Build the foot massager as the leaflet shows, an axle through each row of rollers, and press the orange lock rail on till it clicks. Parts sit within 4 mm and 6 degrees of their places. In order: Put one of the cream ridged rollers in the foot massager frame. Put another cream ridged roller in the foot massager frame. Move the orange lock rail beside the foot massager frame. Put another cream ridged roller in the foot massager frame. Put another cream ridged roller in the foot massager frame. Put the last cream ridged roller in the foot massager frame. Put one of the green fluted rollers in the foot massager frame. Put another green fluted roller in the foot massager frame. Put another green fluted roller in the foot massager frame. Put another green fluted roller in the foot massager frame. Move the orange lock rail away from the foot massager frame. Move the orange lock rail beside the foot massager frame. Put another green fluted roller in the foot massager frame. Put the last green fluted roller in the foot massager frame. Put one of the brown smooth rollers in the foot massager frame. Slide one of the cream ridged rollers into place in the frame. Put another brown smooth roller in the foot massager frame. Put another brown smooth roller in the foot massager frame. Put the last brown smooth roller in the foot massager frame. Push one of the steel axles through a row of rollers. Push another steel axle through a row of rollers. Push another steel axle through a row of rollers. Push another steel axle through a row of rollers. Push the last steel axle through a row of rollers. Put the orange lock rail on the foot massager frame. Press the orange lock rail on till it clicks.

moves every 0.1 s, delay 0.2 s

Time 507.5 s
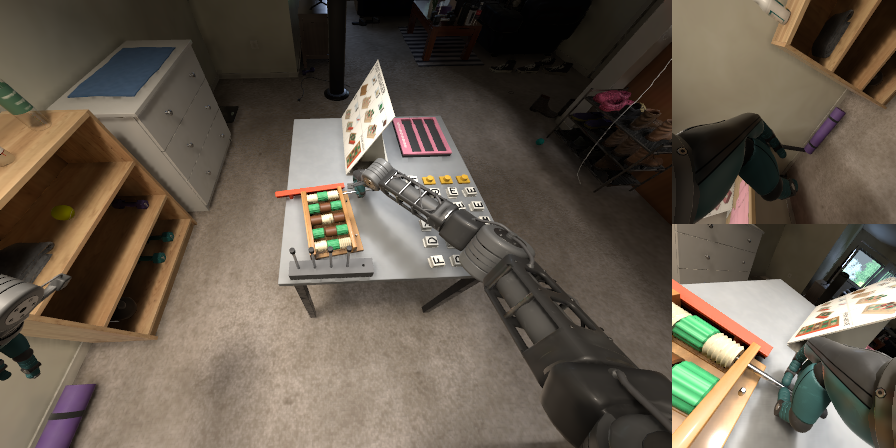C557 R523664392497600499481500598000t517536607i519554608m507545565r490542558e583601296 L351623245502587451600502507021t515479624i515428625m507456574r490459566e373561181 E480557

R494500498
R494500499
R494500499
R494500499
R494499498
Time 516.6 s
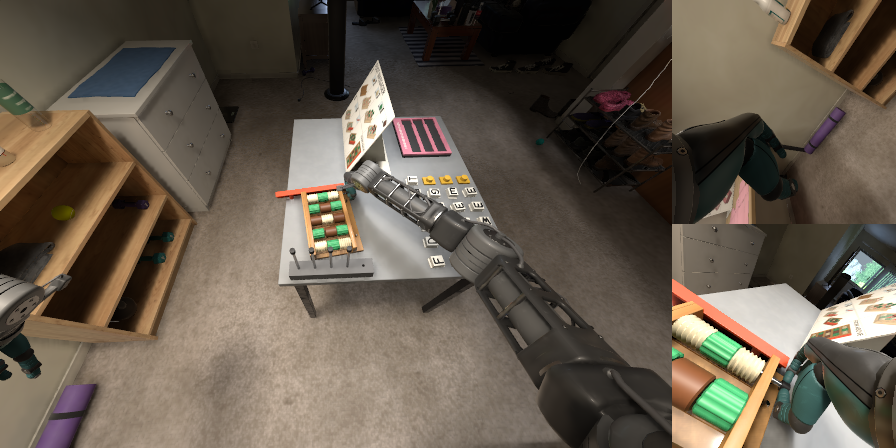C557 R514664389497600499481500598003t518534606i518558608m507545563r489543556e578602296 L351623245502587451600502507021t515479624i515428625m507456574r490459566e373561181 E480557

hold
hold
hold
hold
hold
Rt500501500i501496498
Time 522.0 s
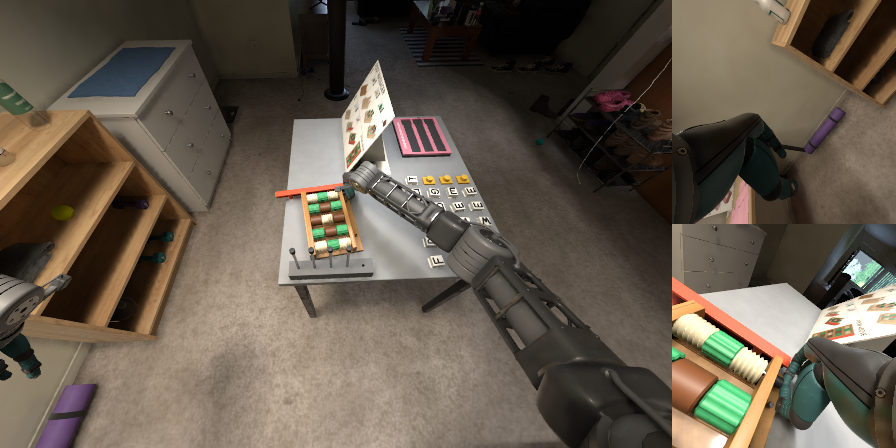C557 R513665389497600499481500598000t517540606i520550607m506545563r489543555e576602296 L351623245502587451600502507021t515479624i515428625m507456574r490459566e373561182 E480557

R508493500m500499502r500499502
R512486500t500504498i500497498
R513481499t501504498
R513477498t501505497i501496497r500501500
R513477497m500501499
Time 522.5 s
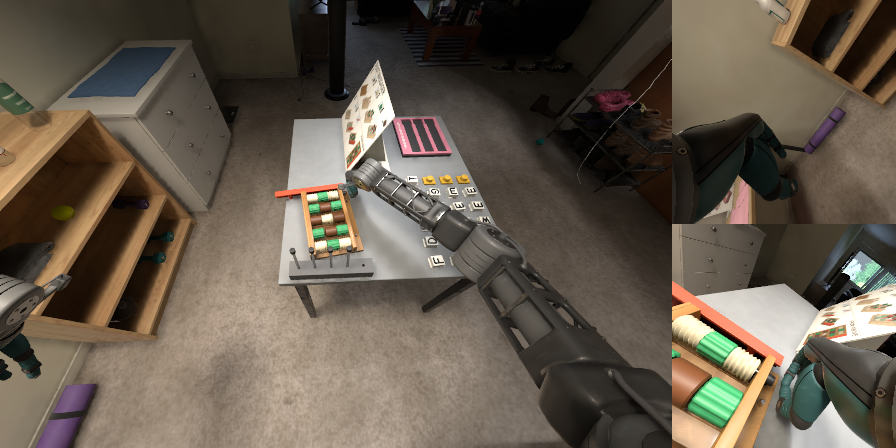C557 R517661389497600499481500598000t517540606i519551608m506544564r489542557e580601296 L351623245502587451600502507021t515479624i515428625m507456574r490459566e373561182 E480557

R511481498r500501499
R508485499
Rm500500499
R501497500r500500499
hold
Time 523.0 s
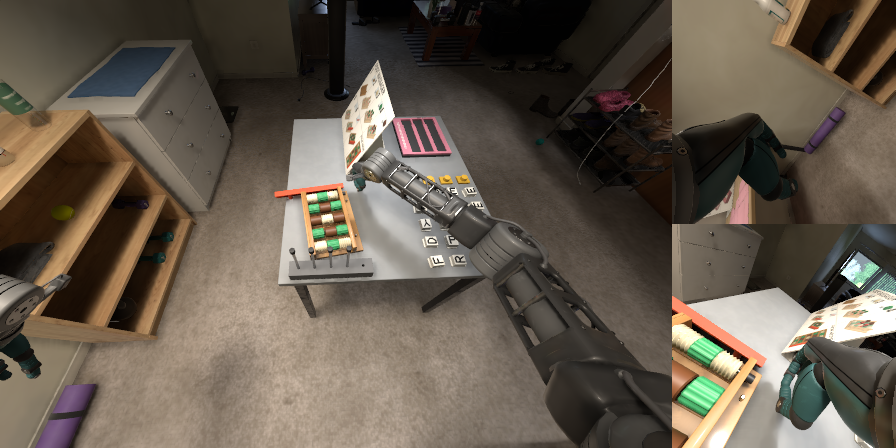C557 R522651388497600499481500598000t517540606i520550607m506545563r489543556e587599295 L351623245502587451600502507021t515479624i515428625m507456574r490459566e373561182 E480557

hold
Rt501504499i500498500
Rt501497506i498509511m500497511r500500501
Rt499477518i497529519m499504537r501499503
Rt496458517i500545516m498537558r501497506
Rt498455510i505544505m497560550r500498508
Rt500472501m499551525r500498507
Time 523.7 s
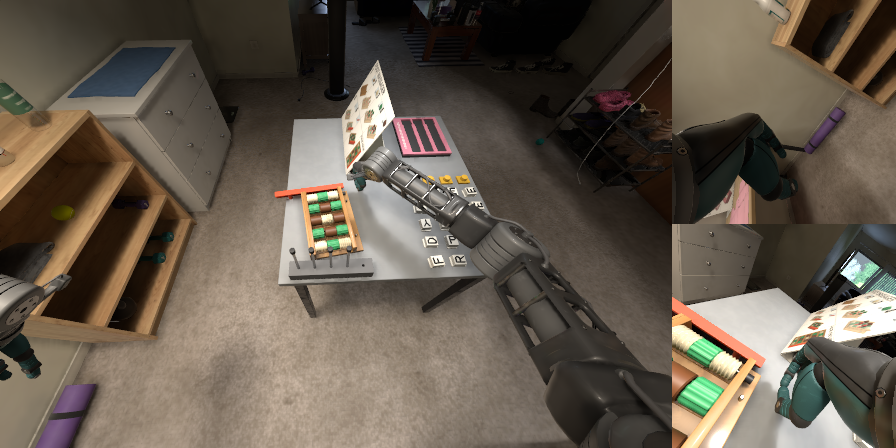C557 R522651388497600499481500598012t517528619i517569624m507542587r490542558e588599296 L351623245502587451600502507021t515479624i515428625m507456574r490459566e373561182 E480557

Rt501486498i505511498m503528504r500500505
Rt500494498m503513499
Ri502501500
hold
R501499499501499499500t500502501i500497501m500498500
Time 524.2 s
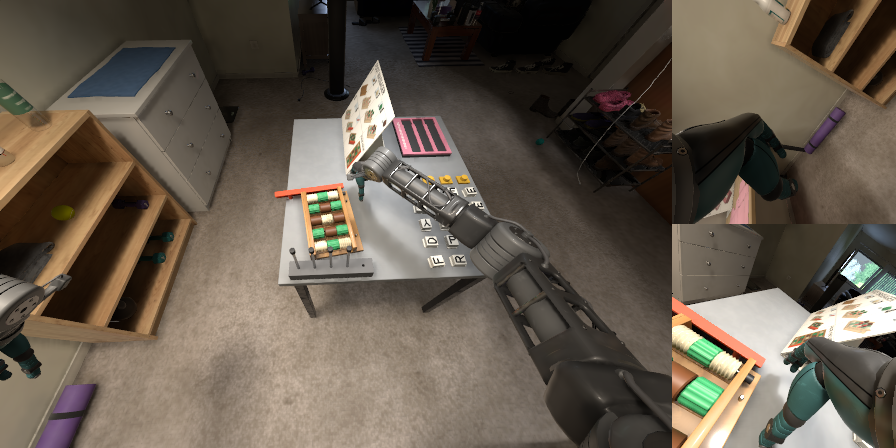C557 R522651388497600499481500598096t515489623i523605624m506603625r490540566e588599296 L351623245502587451600502507021t515479624i515428625m507456574r490459566e373561182 E480557

R504499497503497498500
R508498495506495497500t500510502i500494501m500494501e517498496
R512498491509493495500t500508501m500494500
R516497489511491494500t500513500i500489500m500488500
R518498487512489493500t500510500i500490500m500488500
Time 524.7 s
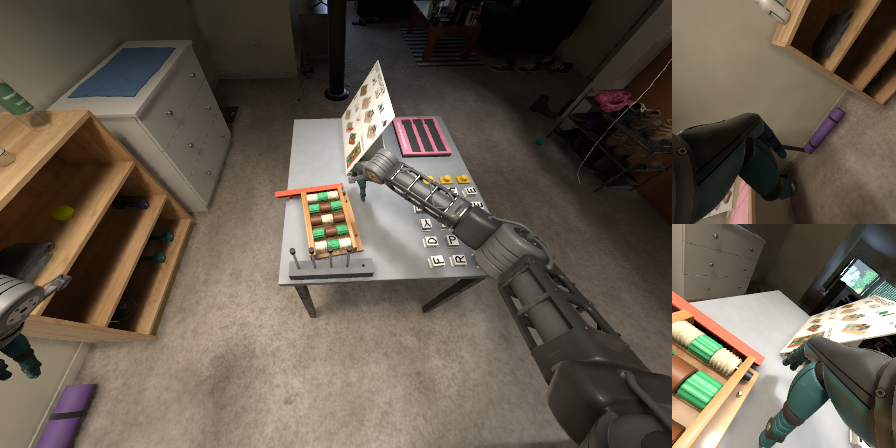C557 R524651387500600503477497597095t515492624i524601626m506602625r490540566e591598295 L351623245502587451600502507021t515479624i515428625m507456574r490459566e373561181 E480557

R519497487513489492500t500510499i500490499m500488500
R519496487513489492500t500512500i500490500m500488500
R519496487513489492500t500512500i500489500m500488500
R519496487513488492500t500512500i500488500m500488500
R516497486513488492500t500510500i500488500m500488500
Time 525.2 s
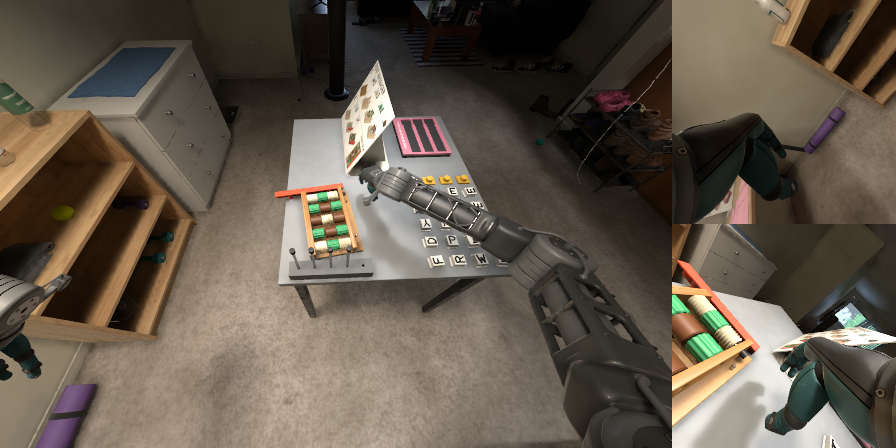C558 R533655385511595528457479588058t515511624i524585626m506583625r490540566e608603290 L349629249501587451600502506021t515479624i515428625m507456574r490459566e371567186 E480557

R512496485513489493500t500509500i500488500m500489500
R507496483513489493500t500508500i500495500m500495500
R502496480514488492500t500503500i500494500m500496500
R498496478514488492500i500498500m500499500
R495496478513489492500t500503499i500496499m500497499r500500499
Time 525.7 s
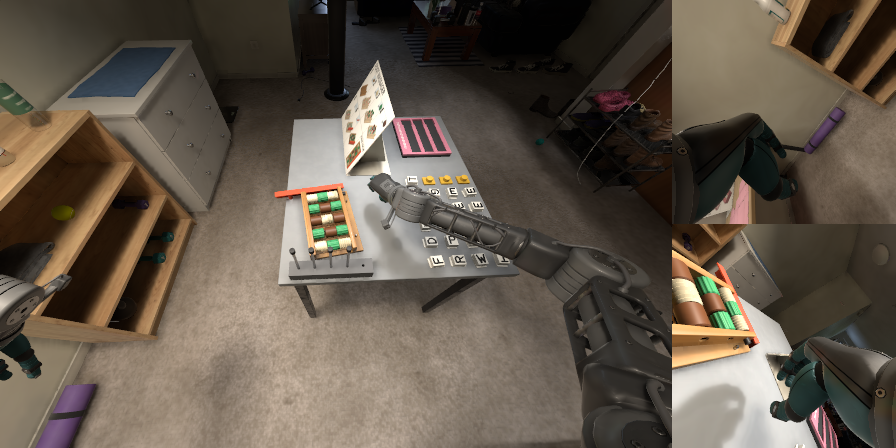C558 R539652379515585550439468573029t515525625i524569626m506568625r490540566e618602283 L349629249501587451600502506021t515479624i515428625m507456574r490459566e371567186 E480557

R495496479513489493500t500502500i500499500m500499500r500500499
R495496479513489493500t500503499i500498499m500498499
R496495478513488492500t500506498i499496499m500497499r500500497e512495490
R496495478513488492500t499500500i500501500m500501500r500500501e511494491
R496496479514489492500i500502501m500501501r500500501
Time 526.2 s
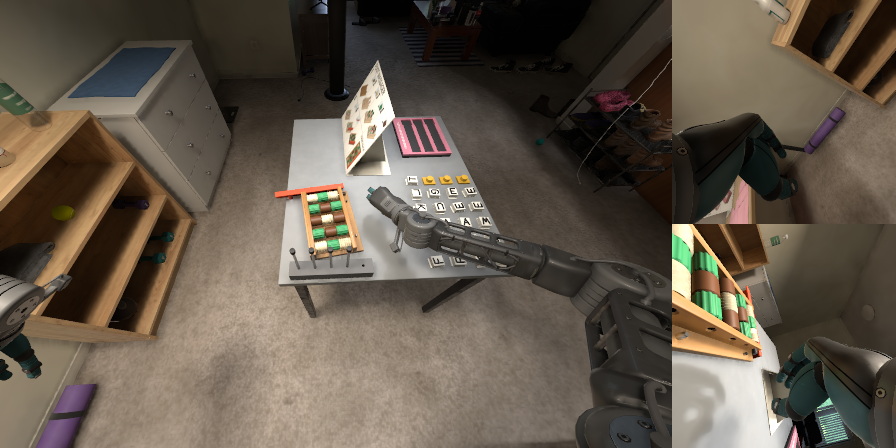C557 R537650369513569572422463550022t515528624i524565625m506565625r490540565e625601276 L349629249501587451600502506021t515479624i515428625m507456574r490459566e371567186 E480557

R495498478514489492500m500502501
R494498475513488492500
R494499470513488492500t500499500
R494501464513489493500
R493503458513489493500
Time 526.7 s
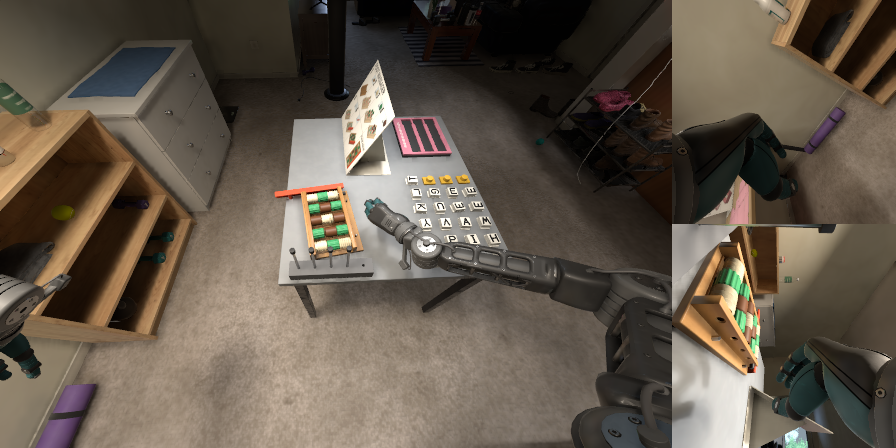C557 R535641354505548588409467523023t515528624i524566626m506566625r490540566e632593269 L351623245502587451600502507021t515479624i515428625m507456574r490459566e373561181 E480557

R493504455513489493500
R492505454513489493500
R491506454512490493500
R490507454512490493500
R490507454513490493500
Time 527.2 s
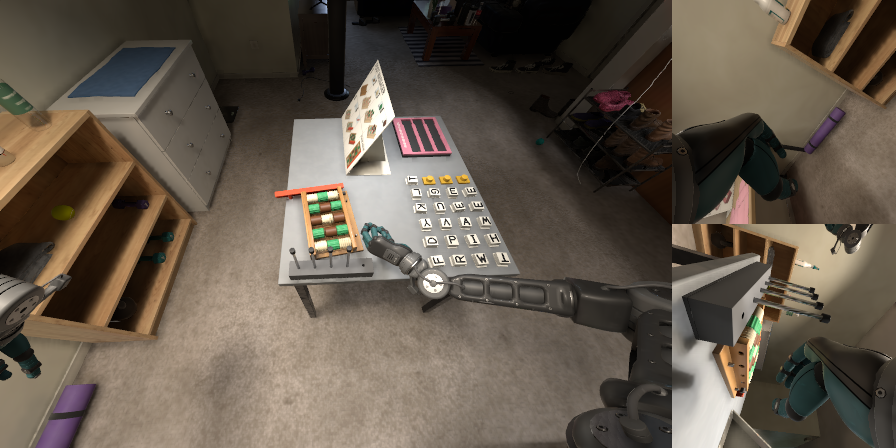C557 R531641333491527596403476498023t515528624i524566626m506566625r490540566e637592263 L351623245502587451600502507021t515479624i515428625m507456574r490459566e373561182 E480557

R489507454513489493500e501503496
R485507459512490493500
R477507471510491494500
R473507482508493495500
R474505492506494496500
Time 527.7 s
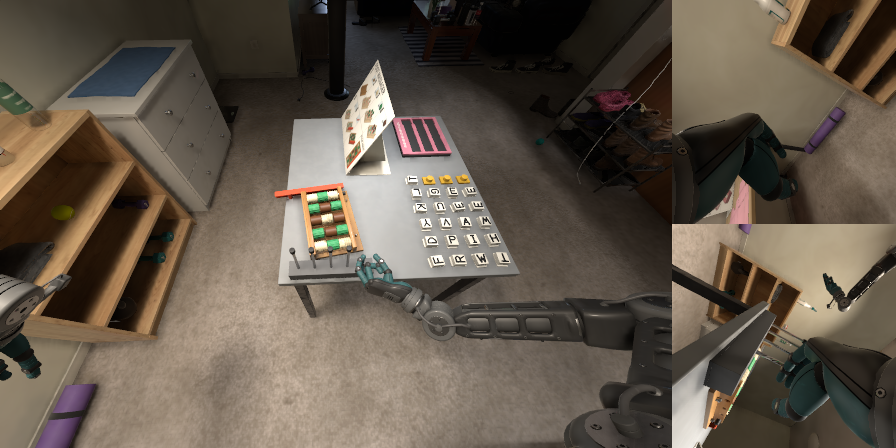C557 R524644309475506597403493475023t515528624i524566626m506566625r490540566e637596260 L351623245502587451600502507021t515479624i515428625m507456574r490459566e373561182 E480557

R481503497504496498500
R491501500
hold
R500500500
hold
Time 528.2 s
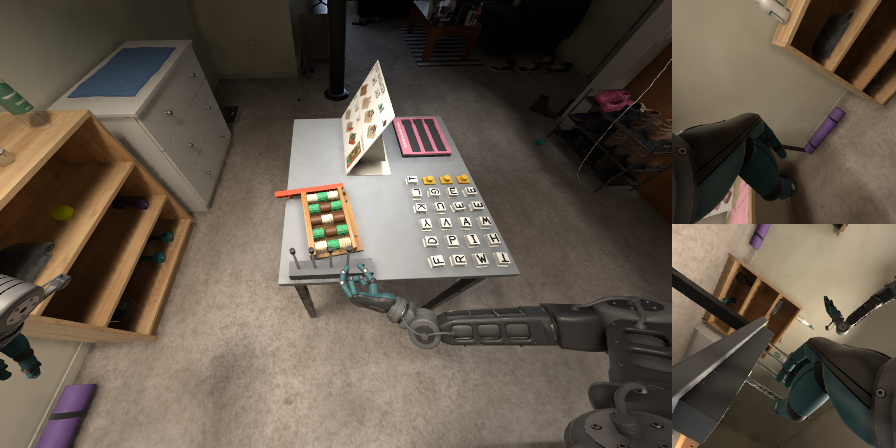C557 R514646305468500595405500468023t515528624i524566626m506566625r490540566e633602260 L351623245502587451600502507021t515479624i515428625m507456574r490459566e373561181 E480557

R499500502t501501500i500498500m500499500
R497500506t501506499i500496499m500497499r500500498
R496500510t500501500i500499500m500499500r500500501
R495500511t500504499i500497499m500498499r500500499
R495500511t500498500i500501500m500501500r500500501
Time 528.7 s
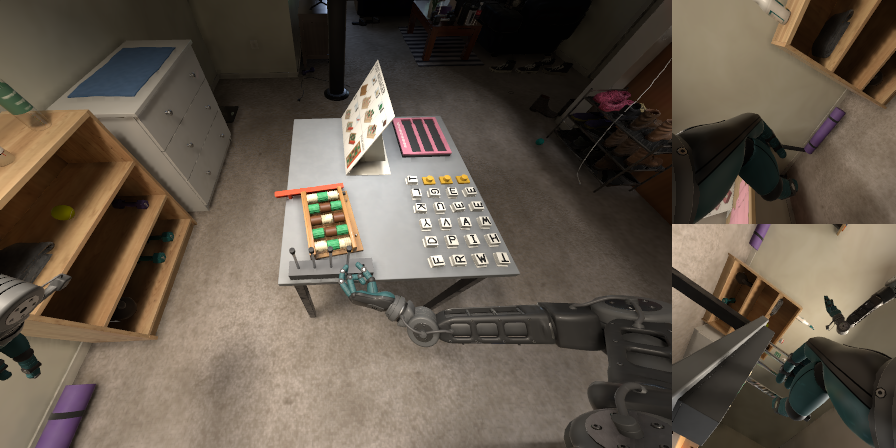C557 R513646307468500595405499468018t515530624i524564625m506564625r490540565e633602261 L351623245502587451600502507021t515479624i515428625m507456574r490459566e373561182 E480557

R495499511t500502500i500498500m500499500r500500499
R496499509t500505499i500497499m500497499r500500497
R498500505
Rt500499501i500500501m500499501r500500502
Rt500498501i500501501m500501501r500500503
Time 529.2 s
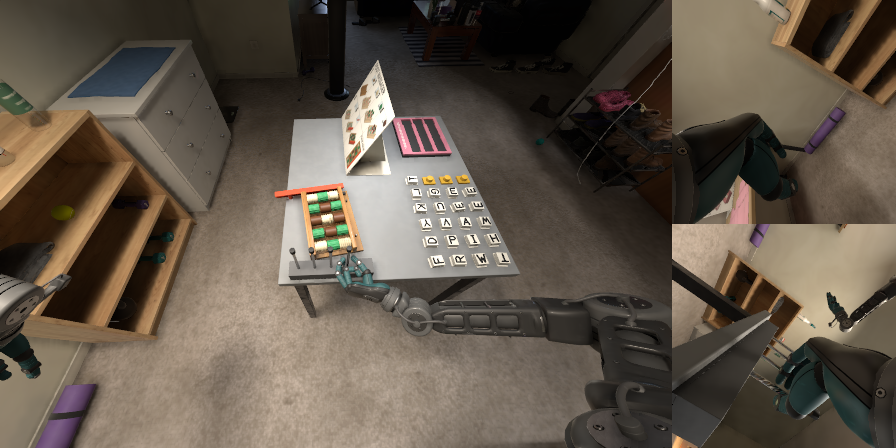C557 R511646312468500595405499468013t515534623i524561625m506562624r490540564e631604262 L351623245502587451600502507021t515479624i515428625m507456574r490459566e373561181 E480557

Rt500502500i500499500m500499500r500500501
Rt500503501i500495500m500496501r500500501
Rm500496500
Rt500502501i500496501m500496501
Rt500505500i500495500m500495500
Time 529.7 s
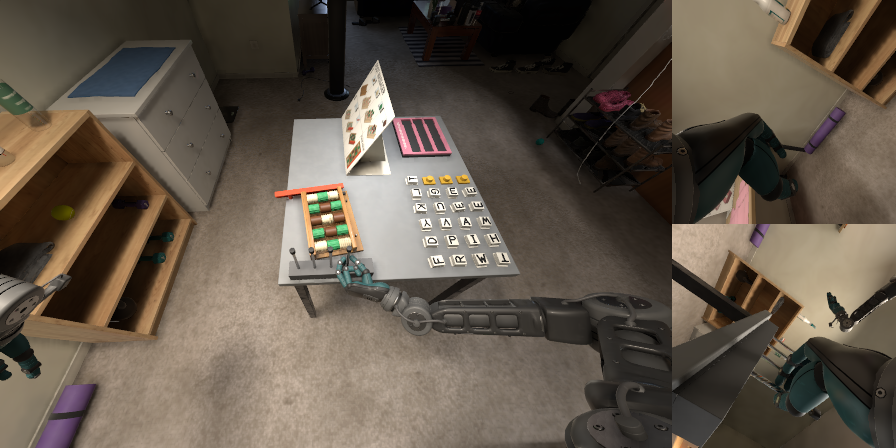C557 R511646312468500595405499468009t515535624i524559625m506560625r490540565e630604262 L351623245502587451600502507021t515479624i515428625m507456574r490459566e373561181 E480557

Rt500506500i500494500m500495500
Rt500502499i500497499m500499499
Rt500506497i499496498m500498498r500500499
Rt501511495i498495497m500496497r500500497
Rt501511496m500496498
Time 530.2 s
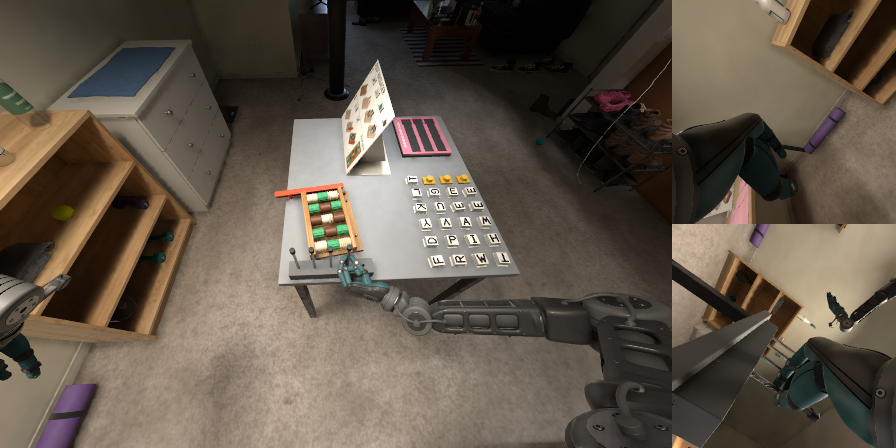C557 R511646312468500595405499468005t515536625i524555626m506556625r490540566e630604263 L351623245502587451600502507021t515479624i515428625m507456574r490459566e373561182 E480557

Rt501510497r500500497
Rr500500497
hold
Rr500500497
R500498500
R499491501r500501497
R499483501
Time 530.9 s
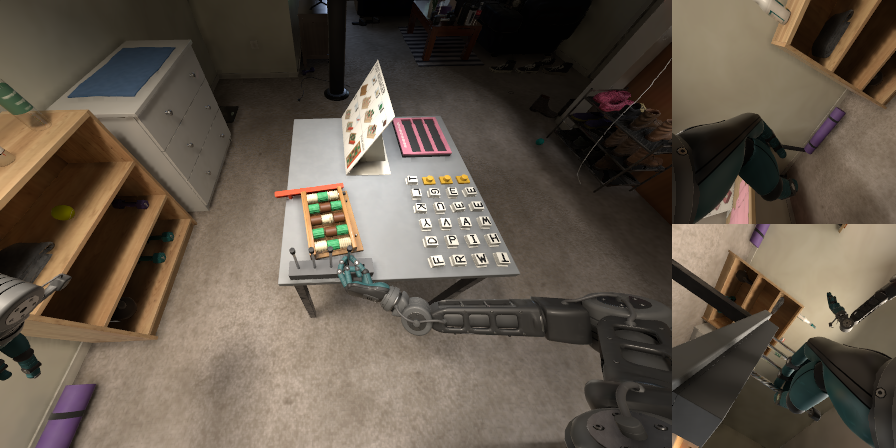C557 R511646312468500595405499468004t515537624i524555626m507556625r490540561e630604262 L351623245502587451600502507021t515479624i515428625m507456574r490459566e373561182 E480557

R500479501
R501478500r500501498
R502478501499501500500
R502481505496503502500
R504489512493506504500
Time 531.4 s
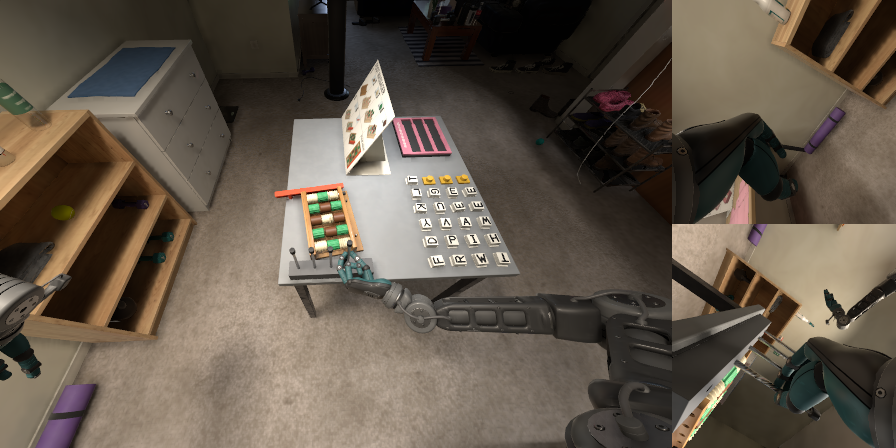C557 R511638312468500595405499468004t515537624i524555626m507556625r490542557e632601263 L351623245502587451600502507021t515479624i515428625m507456574r490459566e373561181 E480557

R506495517490509506500
R508497520488511507500
R509497522487512508500
R509497523487512508500e497498506
R509497523487512508500
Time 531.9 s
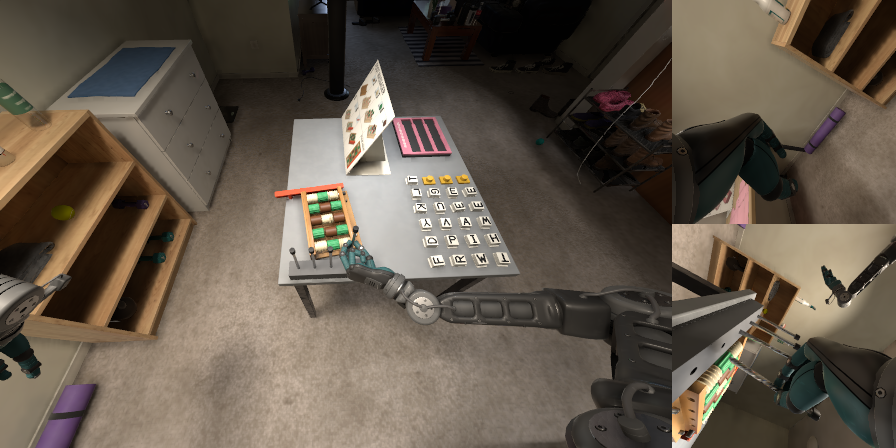C557 R514633319479511597403489480004t515537624i524555626m507556625r490542556e633599264 L351623245502587451600502507021t515479624i515428625m507456574r490459566e373561182 E480557

R509497522486511508500
R509497522486511508500
R510497522487512507500
R510497522487512507500
R510497522487512508500
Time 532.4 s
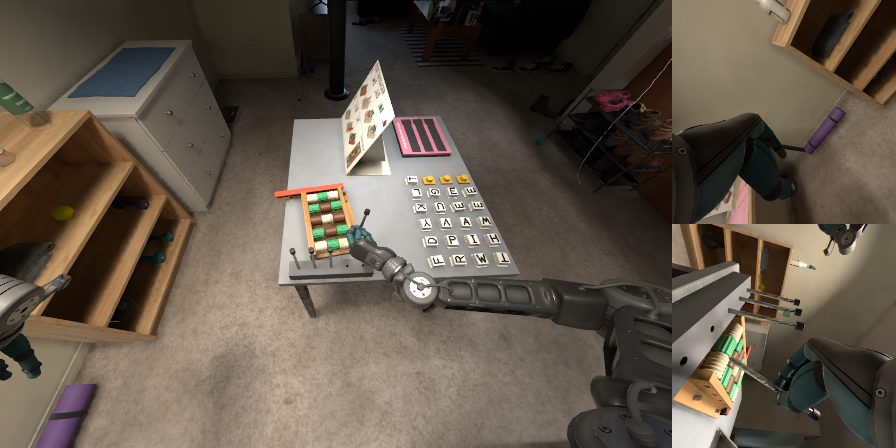C557 R519632330495533594404473505004t515537624i524555625m507556625r490542556e631598266 L351623245502587451600502507021t515479624i515428625m507456574r490459566e373561182 E480557

R510496522487511508500
R510497522487511507500
R511497523487512507500
R510497523487512508500
R509498523487512508500
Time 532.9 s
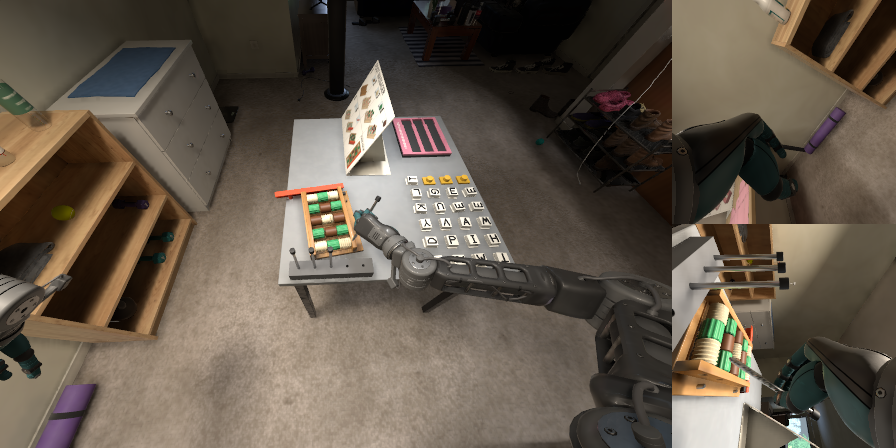C557 R525632341508554584412465531004t515537624i524555625m507556625r490542556e630597269 L351623245502587451600502507021t515479624i515428625m507456574r490459566e373561182 E480557

R508500522487511508500
R507503522487511507500
R507506522487511507500
R506508522487511508500
R506510521487511508500
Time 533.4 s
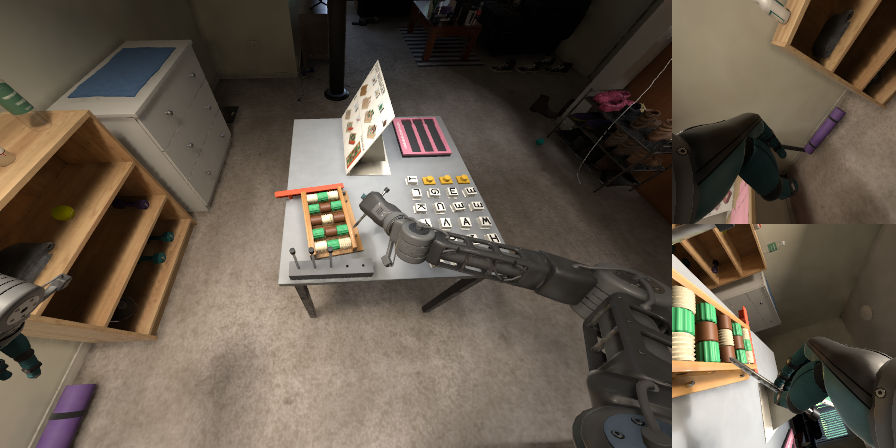C557 R530633352515573566426464556004t515537624i524555625m507556625r490542556e626597273 L351623245502587451600502507021t515479624i515428625m507456574r490459566e373561182 E480557

R506511521487511507500e488503510
R506513521487511507500e487503511
R505513521488511507500e486504510
R506512521488512507500
R506511521488511507500
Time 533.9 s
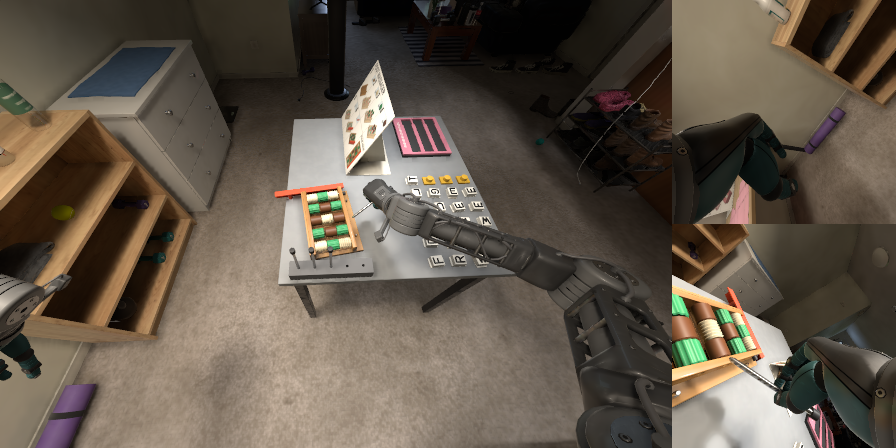C557 R533639362515588544443471577004t515537624i524555625m507556625r490542556e620599278 L351623245502587451600502507021t515479624i515428625m507456574r490459566e373561182 E480557

R506511521487511507500
R507511521487511507500
R506511522488511508500
R505513522488511508500
R504514521488511507500
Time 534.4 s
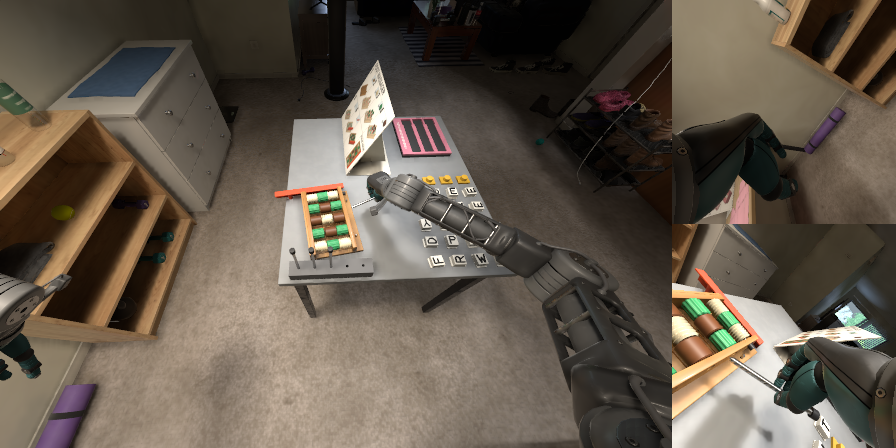C557 R536645372510597520463485592004t515537624i524555625m507556625r490542556e612602283 L351623245502587451600502507021t515479624i515428625m507456574r490459566e373561182 E480557

R503515517490509506500
R499520510494506504500
R497522504497503502500
R494522500
R495516500
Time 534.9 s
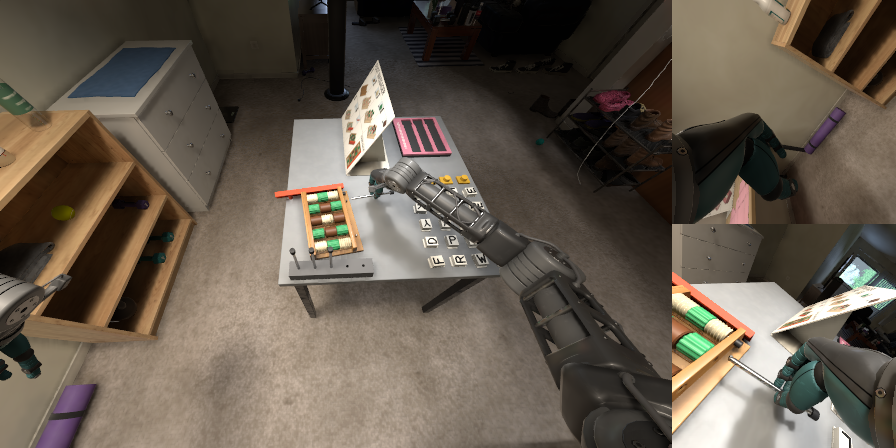C557 R537653380500600501480499598004t515537624i524555625m507556625r490542556e603604287 L351623245502587451600502507021t515479624i515428625m507456574r490459566e373561181 E480557

R497508500
hold
R500500500
hold
hold
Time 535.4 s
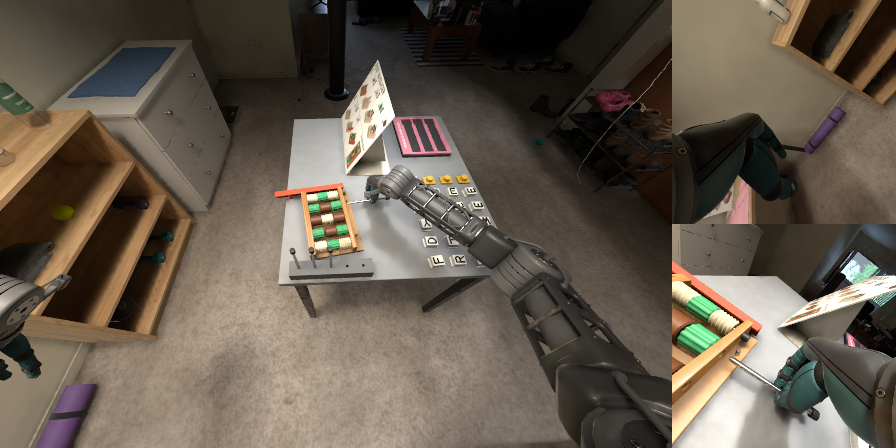C557 R535660380499600500481500598004t515537624i524555625m507556625r490542556e600606287 L351623245502587451600502507021t515479624i515428625m507456574r490459566e373561182 E480557

R498501499
R496501499
R494501499
R494500499
R493500499
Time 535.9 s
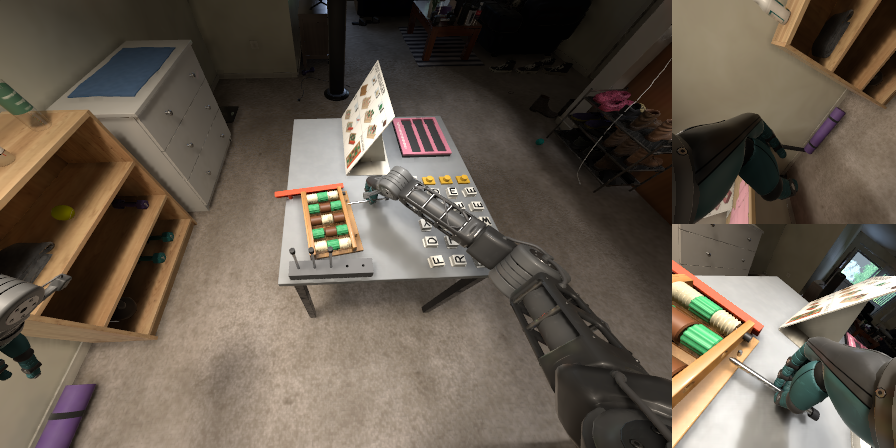C557 R534660380499600500481500598004t515537624i524555625m507556625r490542556e599607287 L351623245502587451600502507021t515479624i515428625m507456574r490459566e373561182 E480557

R494500498
R494500498
R495500498
R494500499
R494500500
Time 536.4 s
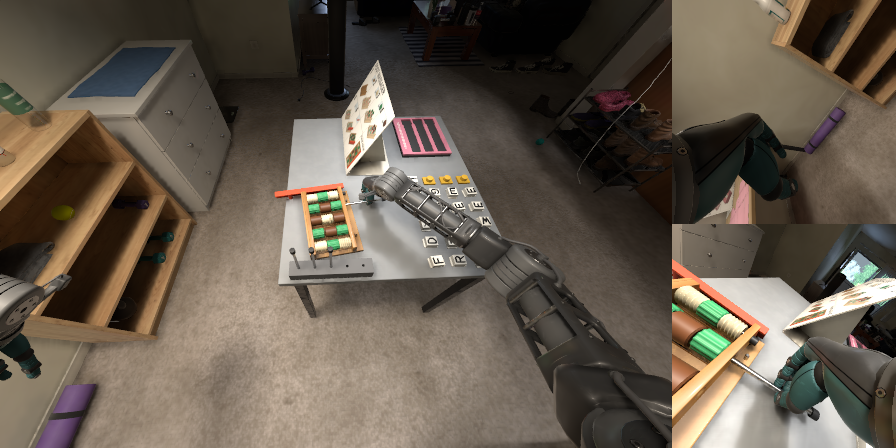C557 R531661379499600500481500598004t515537624i524555625m507556625r490542556e598607287 L351623245502587451600502507021t515479624i515428625m507456574r490459566e373561182 E480557

R494499500
R494499499
R493499499
R493499499
R494499499
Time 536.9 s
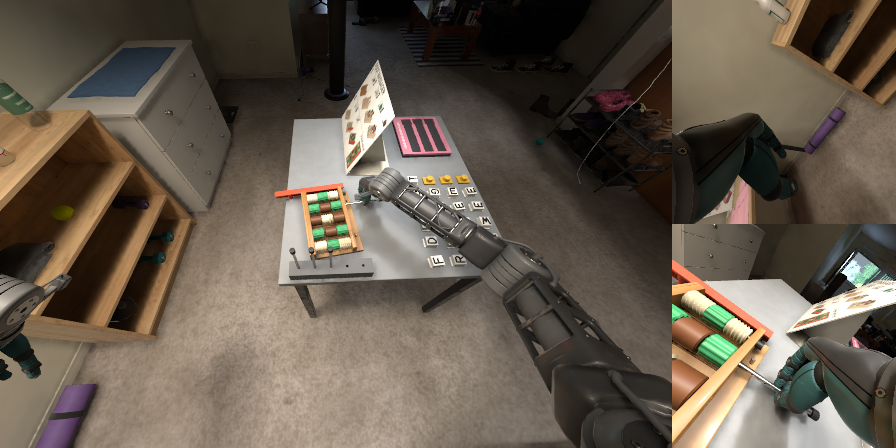C557 R528660379499600500481500598004t515537624i524555625m507556625r490542556e595608288 L351623245502587451600502507021t515479624i515428625m507456574r490459566e373561182 E480557

R494499499
R494500499
R494500500
R494500500
R494499499e497497503
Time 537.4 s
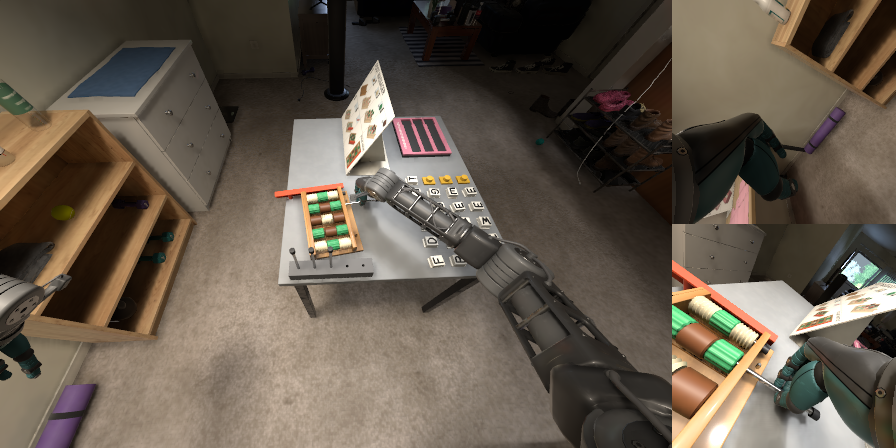C557 R525660378499600500481500598004t515537624i524555625m507556625r490542556e594608288 L351623245502587451600502507021t515479624i515428625m507456574r490459566e373561182 E480557

R495500498
R495500498
R494500498
R493500499
R494499499
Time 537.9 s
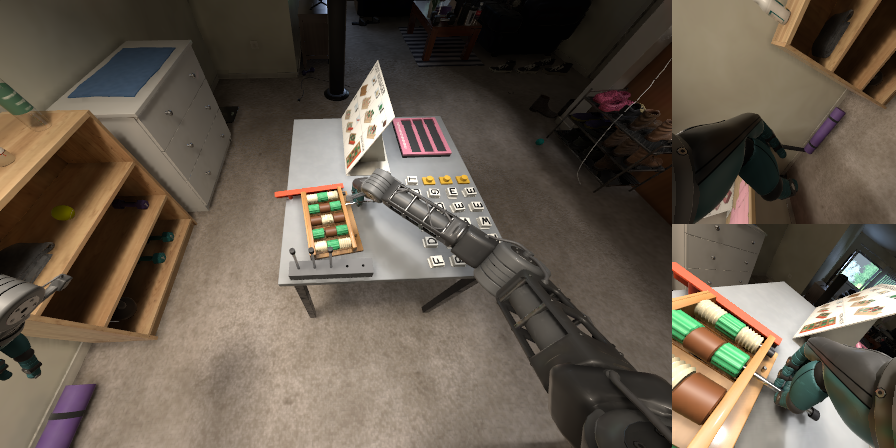C558 R521666381499600500481500598004t515537624i524555625m507556625r490542556e590614292 L349629249501587451600502506021t515479624i515428625m507456574r490459566e371567186 E480557

R494499499
R494499499
R494500499
R495500499
R495500498
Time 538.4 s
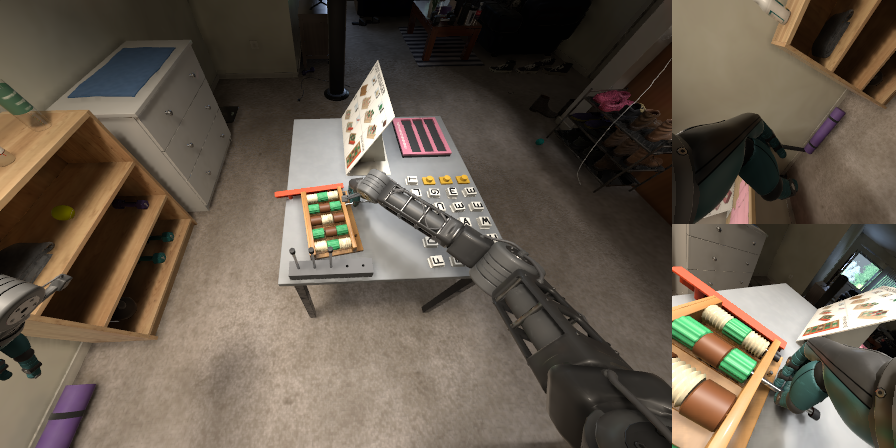C558 R517666380499600500481500598004t515537624i524555625m507556625r490542556e588614293 L349629249501587451600502506021t515479624i515428625m507456574r490459566e371567186 E480557

R494500498
R494500499
hold
hold
hold
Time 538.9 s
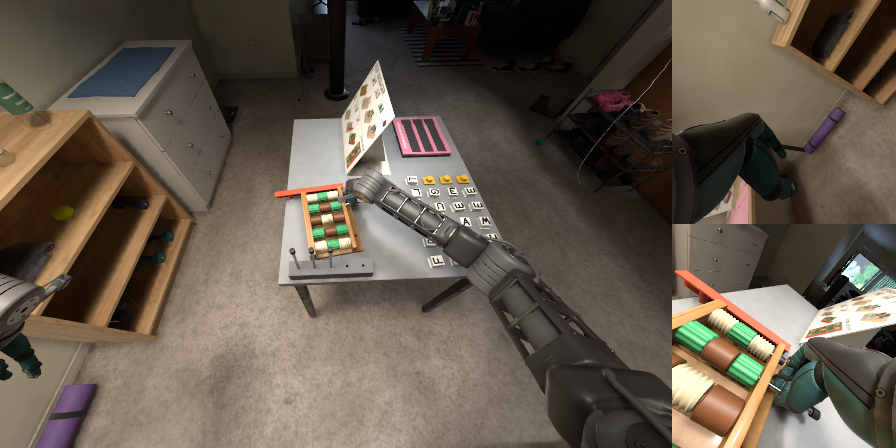C558 R515666380499600500481500598003t515537624i523555625m507556625r490542556e587614293 L349629249501587451600502506021t515479624i515428625m507456574r490459566e371567186 E480557

Rt501506498i500497499m499498499r500501500
Rt500501500i500499500m500499500r500501500
Rt500498500i500502500m500502500r500499500
Rt500496500i500504500m501504500r500499500
Rt500494500i500507500m500507500r500499502
Rr500499505
